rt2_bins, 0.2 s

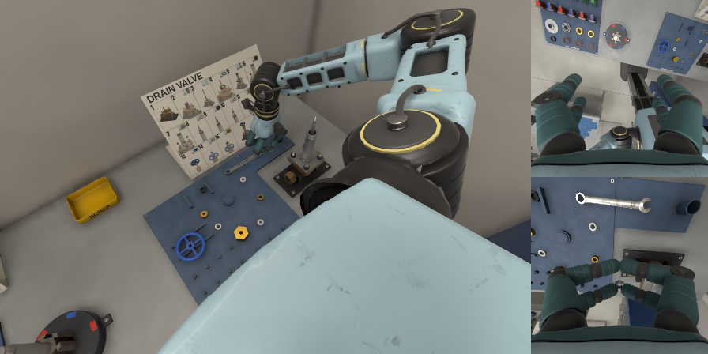R 380 -423 155, 1 1 -100, -13 -99 -1, 0, tips 19 -7 108, 19 7 108, -19 9 108, -19 -10 109. L 394 240 641, 0 0 -100, 0 -100 0, 100, tips 19 58 131, 19 -58 131, -19 -58 131, -19 58 131. Base. Head -52 58. Camera 96 -56 728, 32 -42 -85, -79 -61 0

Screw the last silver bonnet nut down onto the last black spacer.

0 112 107 127 128 129 171 255 128 128 128 128 128 128 128 128 128 128 128 128 128 128 128 128 128 128 28 128 128 128 128 128 128 128 128 128 128 128 128 128 128 128 128 128
